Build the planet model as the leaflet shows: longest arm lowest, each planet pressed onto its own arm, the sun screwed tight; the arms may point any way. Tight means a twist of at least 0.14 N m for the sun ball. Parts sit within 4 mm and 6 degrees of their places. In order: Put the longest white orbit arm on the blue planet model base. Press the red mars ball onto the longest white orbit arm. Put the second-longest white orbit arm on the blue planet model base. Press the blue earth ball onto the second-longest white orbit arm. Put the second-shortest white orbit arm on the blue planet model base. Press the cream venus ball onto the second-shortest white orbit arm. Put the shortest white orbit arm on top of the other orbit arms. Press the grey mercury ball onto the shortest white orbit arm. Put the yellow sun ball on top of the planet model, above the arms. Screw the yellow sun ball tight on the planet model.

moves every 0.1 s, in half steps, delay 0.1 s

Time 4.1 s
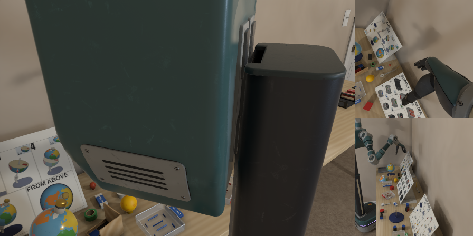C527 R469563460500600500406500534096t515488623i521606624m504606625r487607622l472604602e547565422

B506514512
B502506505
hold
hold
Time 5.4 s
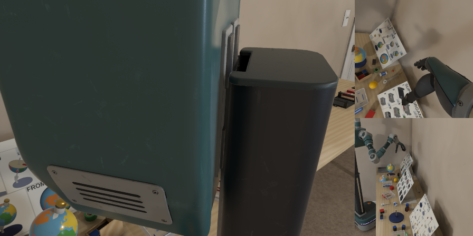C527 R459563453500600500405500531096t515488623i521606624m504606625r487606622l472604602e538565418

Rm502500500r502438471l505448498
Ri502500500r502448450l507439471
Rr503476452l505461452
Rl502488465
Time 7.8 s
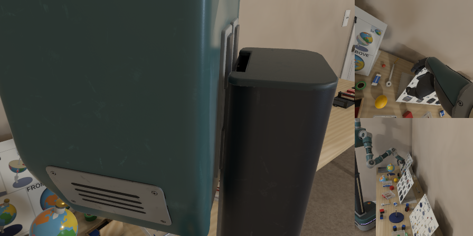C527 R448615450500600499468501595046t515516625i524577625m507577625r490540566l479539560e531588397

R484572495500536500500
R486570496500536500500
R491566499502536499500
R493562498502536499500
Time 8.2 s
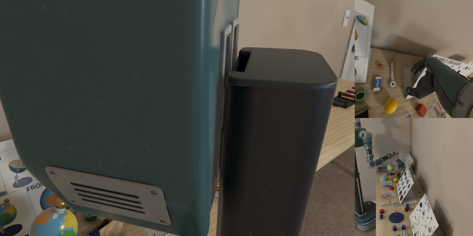C527 R444630449500600500495500600046t515516625i524577625m507577625r490540566l479539560e521595390

R494560500500536500500
R496558501500536500500e454518481
R496558501500536500500e453514485
R496558501502538499500e451514484
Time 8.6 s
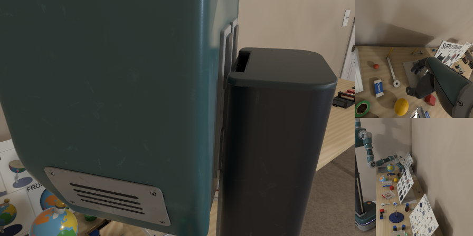C527 R443643450500600500522500598046t515516625i524577625m507577625r490540566l479539560e511601383

R496556501502536499500
R499552503500534500500
R501546502500530500500
R502538499500524500500e472500505
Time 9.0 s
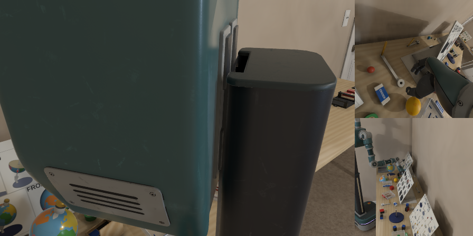C527 R442655451500600500547500588046t515516625i524577625m507577625r490540566l479539560e501603380

R502532499500516500500e488496514
R502524499500508500500e497496518
R501516497e500498513
Re500498506
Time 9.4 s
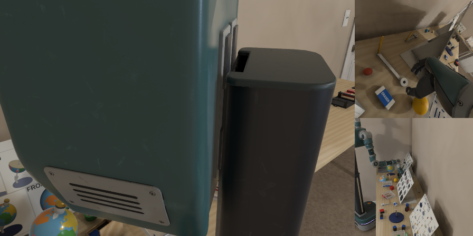C527 R442662451500600499556500583046t515516625i524577625m507577625r490540566l479539560e497603382

hold
hold
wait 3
R503496497
hold
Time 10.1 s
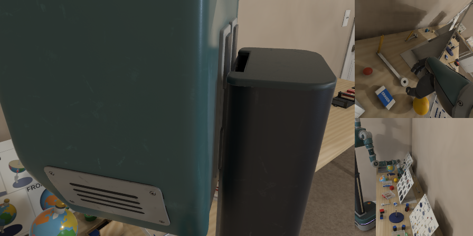C527 R442663451500600499555500583046t515516625i524577625m507577625r490540566l479539560e497603382

R501498497502502499500
hold
R501500497500500500500
hold
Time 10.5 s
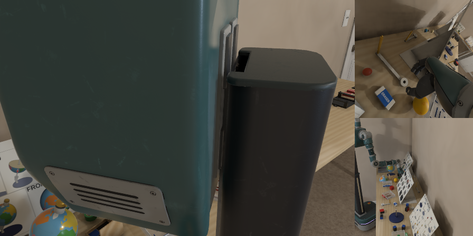C527 R442662451500600500556500583046t515516625i524577625m507577625r490540566l479539560e497603382

R502508499
R499520498
R497538499
R499550498
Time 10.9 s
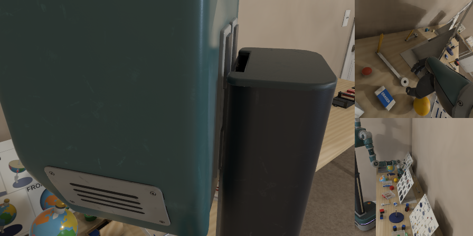C527 R442665451500600500556500583046t515516625i524577625m507577625r490540566l479539560e496603382

R501550497
R501540497t500504500i500497500m500497500
R501526497t500509500i500492500m500492500
R501516497t500513500i500488500m500488500
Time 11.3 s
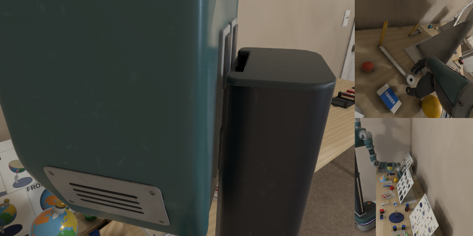C527 R442675451500600500556500583045t515517625i524577625m506577625r490540566l479539560e493603382

Rt500502500i500497500m500498500
R501500497t501506499i500497500m500497499r500500499l500500499
Rt501513496i499495498m500494497r500500497l500500497
Rt502521494i499490498m499489497l501500497
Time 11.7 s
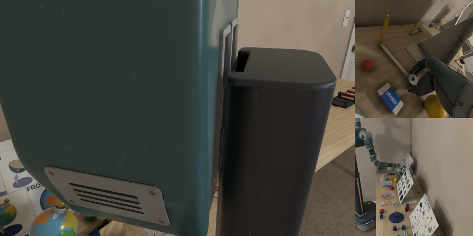C527 R442677451500600500556500583029t515525625i524569625m507569625r490540566l479539560e493603382

Rr500500497
Ri499491498r500500497l501501497
Rr500500497
Rr500500497l500500498
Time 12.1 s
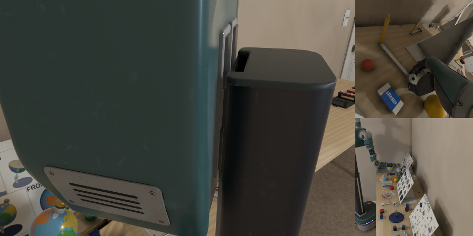C527 R442677451500600500556500583024t515528624i524567625m506567625r490540562l479540556e493603382

R501492497r500500497l500500498
R501482497
R501468497t501518495r500501498l500501498
R501456497
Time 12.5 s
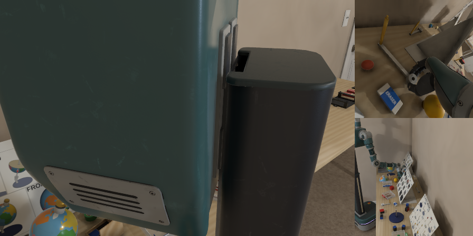C527 R442675451500600500556500583024t515528624i524567625m506567625r491540559l479540553e493603382

R503450495e518500505
R506450492i498491497r499501499l500501499
R517456480
R529460466
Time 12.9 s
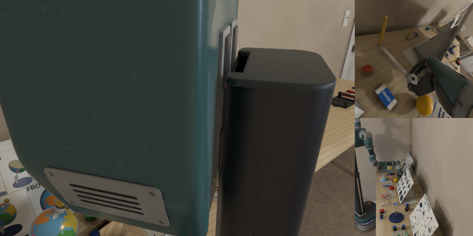C527 R443666450500600500556500583024t515528624i524567625m506567625r490541557l479541552e497603382

R541456450i499491498r500501499e554500473
R546448440e571492484
R553444433e577488484
R558444432500502500500e575486470
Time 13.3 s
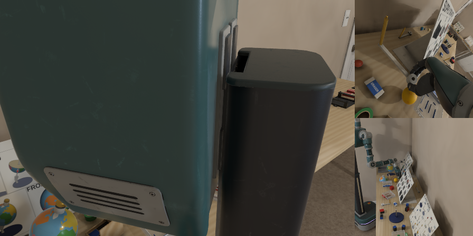C527 R450656441500600500556500583024t515528624i523567625m506567625r490542556l478542551e509603377

R560446429e573484465
R560446431e579474484
R557448440e575470491
R551452449e562472483
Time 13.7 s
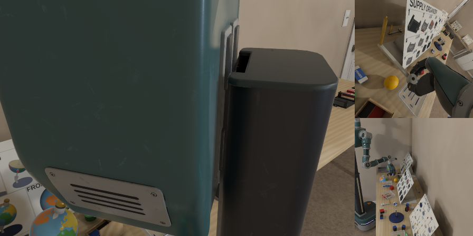C527 R463644426500600500557500582024t515528624i523567625m506567625r490542556l478542551e525599371

R544460459e548478479
R537470470
R526480482
R515488489
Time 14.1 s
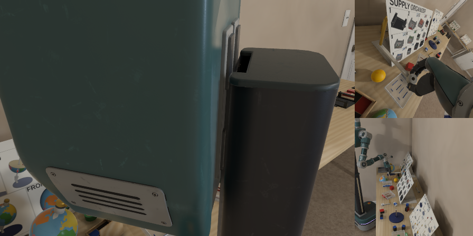C527 R473635417500600500557500582024t515528624i523567625m506567625r490542556l478542551e537593367

R506494494
hold
hold
hold
hold
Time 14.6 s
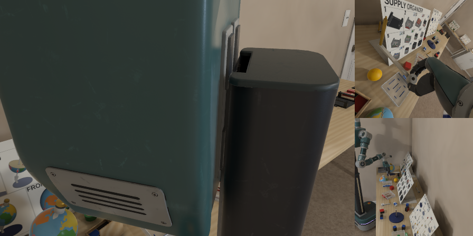C527 R475634416500600500557500582024t515528624i523567625m506567625r490542556l478542551e539592366

R497500499
R497502499
Rt500517494m501491496r500501499
R497500499
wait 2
